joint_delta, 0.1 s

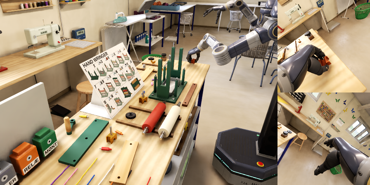R joints 82 70 -52 116 63 -74 19, 489 -360 312, 42 0 -91, 91 1 42, 96, tips 15 -12 123, 21 106 124, 4 106 125, -13 107 122, -28 104 102. L joints 16 60 -83 83 33 -62 63, 538 -57 34, -4 -21 -98, -98 20 0, 22, tips 16 -29 124, 21 -66 125, 4 -66 126, -13 -64 122, -27 -64 109. Torso joints 605. Base. Camera 279 1596 600, 36 -81 -47, -91 -41 0

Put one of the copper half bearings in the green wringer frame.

L498533516522531467501485t500491497i500506499m500503498r500502499l500500500 B500500500
